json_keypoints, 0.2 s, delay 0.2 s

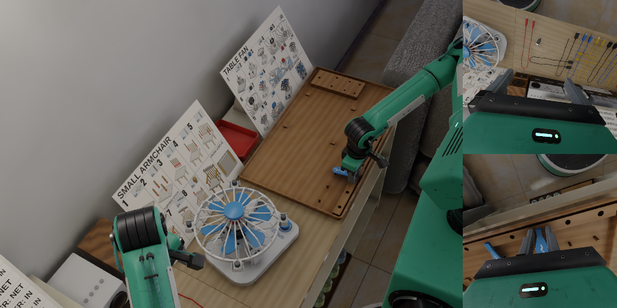R 360 -364 36, 0 0 -100, 16 99 0, 25. L 537 334 429, 0 0 -100, 0 100 0, 110. Base. Camera 140 598 1322, 37 -53 -76, -87 -47 -10
{"right": {"points": [360.5, -364.0, 156.0, 356.8, -386.0, 36.0, 364.0, -341.9, 36.0]}, "left": {"points": [537.1, 333.8, 548.5, 536.8, 398.7, 428.5, 536.9, 268.7, 428.6]}, "base": [0.0, 0.0, 0.000]}

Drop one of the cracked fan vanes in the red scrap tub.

{"right": {"points": [360.2, -365.3, 155.6, 357.0, -384.7, 35.6, 363.0, -345.6, 35.6]}, "base": [0.0, 0.1, 0.000]}
